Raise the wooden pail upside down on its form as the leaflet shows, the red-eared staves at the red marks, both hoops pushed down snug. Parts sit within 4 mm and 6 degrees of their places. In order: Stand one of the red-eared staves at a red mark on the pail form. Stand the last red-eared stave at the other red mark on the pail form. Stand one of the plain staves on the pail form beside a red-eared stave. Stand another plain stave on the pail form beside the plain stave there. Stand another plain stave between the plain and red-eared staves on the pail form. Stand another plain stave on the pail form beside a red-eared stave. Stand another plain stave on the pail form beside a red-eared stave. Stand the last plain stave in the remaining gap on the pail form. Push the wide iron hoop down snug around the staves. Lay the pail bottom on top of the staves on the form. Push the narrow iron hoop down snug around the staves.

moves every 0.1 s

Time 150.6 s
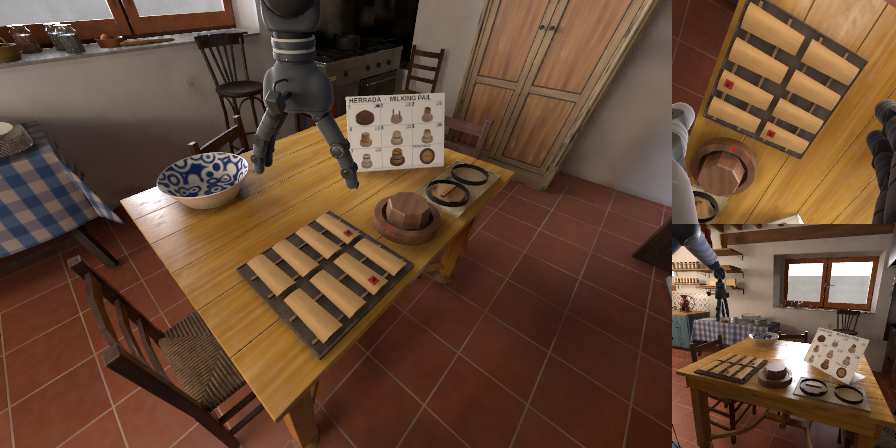C542 R490570362500600500406500535152t500408677i515590678m485590678e591479323

R499499499
hold
R498500499
Re500500502
hold
Re501499504
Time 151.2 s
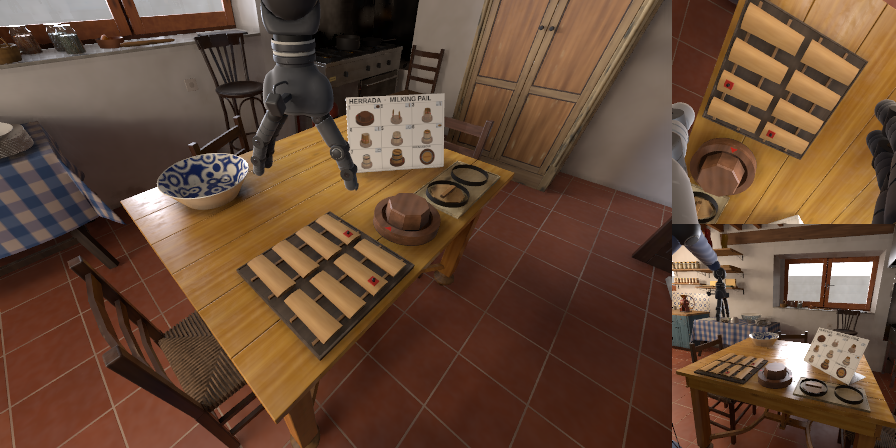C542 R490571362500600500406500535152t500408677i515590678m485590678e591479323

Re501499505
Re501497504
Re501497504
Re502497505
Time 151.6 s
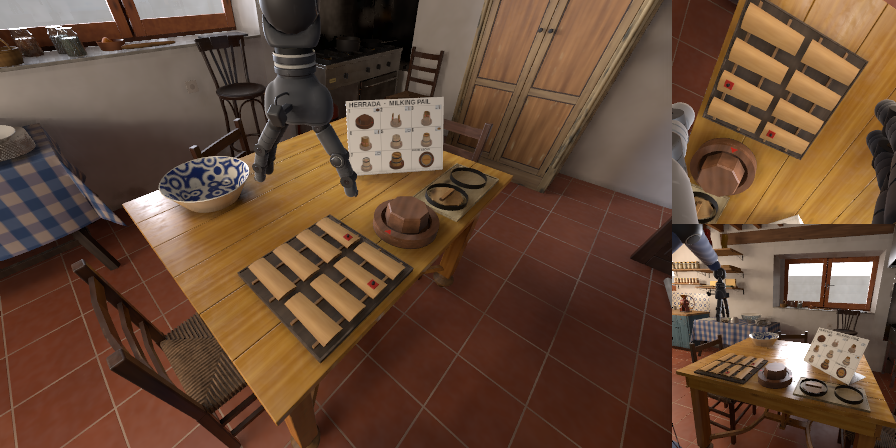C542 R490575362501600500406500535152t500408677i515590678m485590678e591482324

Re502497506
R499500500e502496506
R499500500e502495506
Re502495506
